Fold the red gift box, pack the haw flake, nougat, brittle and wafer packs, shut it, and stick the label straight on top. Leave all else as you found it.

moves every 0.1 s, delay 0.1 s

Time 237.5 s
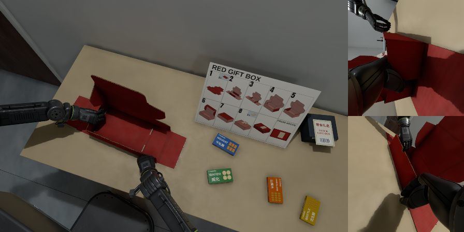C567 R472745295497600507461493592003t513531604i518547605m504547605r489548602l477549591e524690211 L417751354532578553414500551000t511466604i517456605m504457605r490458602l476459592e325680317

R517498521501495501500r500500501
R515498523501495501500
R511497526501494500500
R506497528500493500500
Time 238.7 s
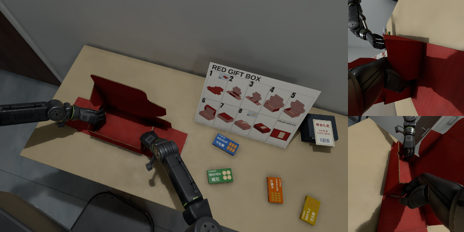C567 R472744319493600505428491569003t513531604i517546605m503548605r489548603l477549591e521687236 L417751354531578553414500551000t511466603i517456605m504457605r490458602l476459592e325680317

R476502510500482499500
R476503507500482500500m500499500
R477503504500484500500i500502501
R480502501500486500500
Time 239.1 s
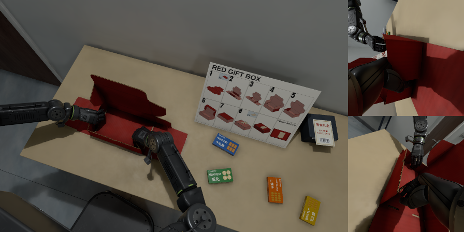C567 R464745321493600504415492552003t513531604i517547605m503547605r489548603l477549591e516687244 L417751354531579553414500551000t511466603i517456605m504457605r490458602l476459592e325680317

R484502498500489500500
R487501498500491500500
hold
hold
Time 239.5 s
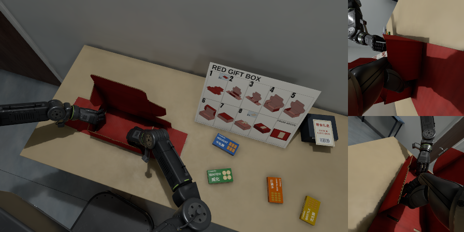C567 R460745321492600503410492542003t513531604i517548606m503547605r489548603l477549591e514688246 L417751354531579553414500551000t511466603i517456605m504457605r490458602l476459592e325680317

Ri501500499
R499500500i501499499
hold
hold
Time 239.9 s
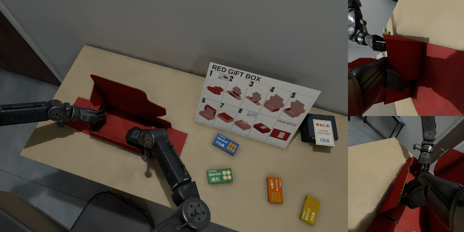C567 R459745321492600503409492542003t513531604i518547605m503547605r489548603l477549591e514688246 L417751354531579553414500551000t511466603i517456605m504457605r490458602l476459592e325680317

hold
Ri499500500
hold
R500499500e502501501 Le500506500
Ri500501501e504504501 L499507498e499508500
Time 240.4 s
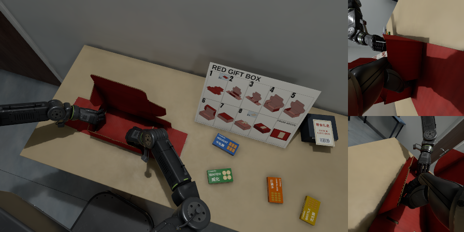C567 R459745321492600503410492542003t513531604i517547605m503547605r489548603l477549591e514688247 L417751354531578553414500551000t511466603i517456605m504457605r490458602l476459592e325681317

Re505507501 Le497511500
Re505510501 Le496512500
Re506512501 Le496514501
Re506513501 Le495516501
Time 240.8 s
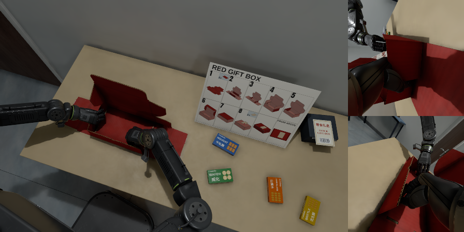C567 R459745321492600503410492542003t513531604i518548606m503547605r489548603l477549591e516691247 L417751354531578553414500551000t511466603i517456605m504457605r490458602l476459592e323683317

Re506514501 Le495517500
Ri500499499e505514501 Le495517500
Re505515501 Le496517500
Re504514502 Le496517500
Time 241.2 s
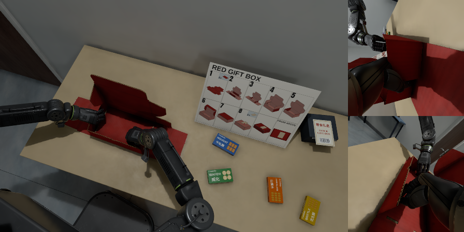C567 R459745321492600503410492542003t513531604i517547605m503547605r489548603l477549591e518696247 L417751354531579553414500551000t511466603i517456605m504457605r490458602l476459592e321688317

Re504512502 Le497516500
Re503510502 Le498514500
R500501500e502508501 L500508499e499511500
Ri500500501e501506501 Le500509500
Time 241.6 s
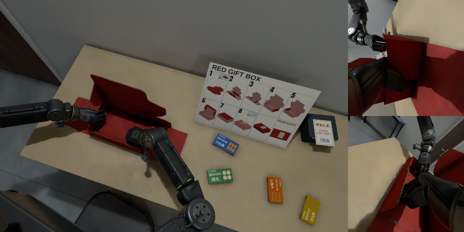C567 R459745321492600503410492542003t513531604i517547605m503547605r489548603l477549591e519700247 L417751354531579553414500551000t511466603i517456605m504457605r490458602l476459592e320692317

hold
hold
hold
R501500500
R508500502501502501500
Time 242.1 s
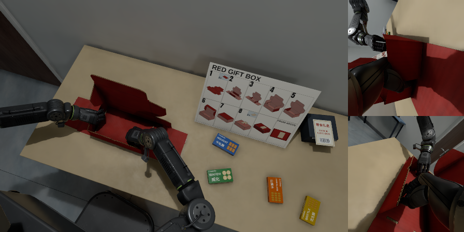C567 R459745321492600503410492542003t513531604i517547606m503547605r489548603l477549591e519700247 L417751354531579553414500551000t511466603i517456605m504457605r490458602l476459592e319693317

R518499504502505503500
R532499505503509505500i501500499
R544498504505512508500
R550498499506513510500
